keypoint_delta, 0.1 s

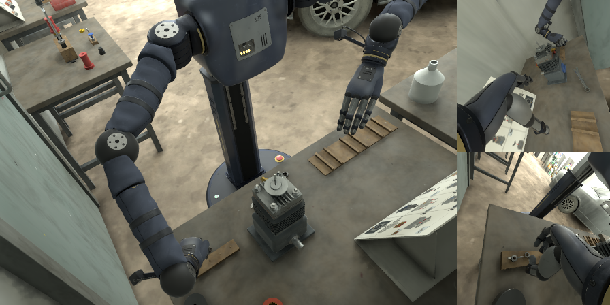R -232 859 389, 0 100 6, -3 -6 100, 11, tips 17 28 106, 17 66 108, 7 44 74, -10 41 66, -21 40 59. L 215 647 667, -14 98 -13, 50 18 85, 96, tips 15 14 122, 21 -109 123, 4 -109 124, -13 -109 121, -28 -107 100. Base. Camera 894, -12 74 66, 99 16 0

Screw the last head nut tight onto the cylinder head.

R501508499500501496500500505t500500500i500500500m500500500r500500500l500500500 Lt500500500i500500500r500500500l500500499 B500500500
